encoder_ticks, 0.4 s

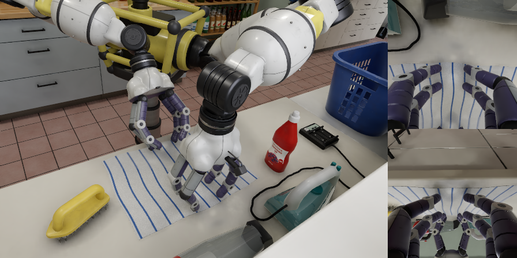R joints 119 -7 -96 100 -99 50 150, 509 395 48, 33 57 -75, -86 50 0, 63, tips 29 -44 235, 29 44 235, -29 44 235, -29 -44 234. L joints -20 134 16 101 -51 74 -10, 627 586 31, 0 0 -100, 86 -51 0, 62, tips 29 44 235, 29 -44 234, -29 -44 234, -29 44 235. Torso joints 421. Camera 1107 713 630, -74 -28 -61, -43 90 11
3406,1965,959,3188,916,2620,3756,63,29,-44,235,29,44,235,-29,44,235,-29,-44,234,1818,3570,2232,3201,1464,2885,1932,62,29,44,235,29,-44,234,-29,-44,234,-29,44,235,421

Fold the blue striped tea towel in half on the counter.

3400,1962,952,3190,904,2617,3764,63,29,-44,235,29,44,235,-29,44,235,-29,-44,235,1813,3568,2229,3209,1459,2874,1937,63,29,45,235,29,-44,235,-29,-44,235,-29,44,235,421
